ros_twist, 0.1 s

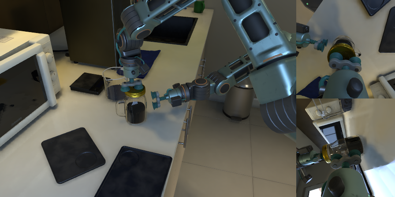R 520 321 67, 26 96 -12, -2 -12 -99, 40. L 534 397 131, -1 0 -100, 21 98 0, 0. Camera -163 722 627, 72 -40 -57, -49 -87 0

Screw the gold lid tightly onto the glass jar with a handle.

right_twist: {linear: {x: 0.002, y: 0.014, z: -0.009}, angular: {x: 0.04, y: -0.02, z: 0.00}}
right_gripper: {position: 0.040}
left_twist: {linear: {x: 0.000, y: 0.000, z: 0.000}, angular: {x: 0.00, y: 0.00, z: 0.00}}
left_gripper: {position: 0.000}
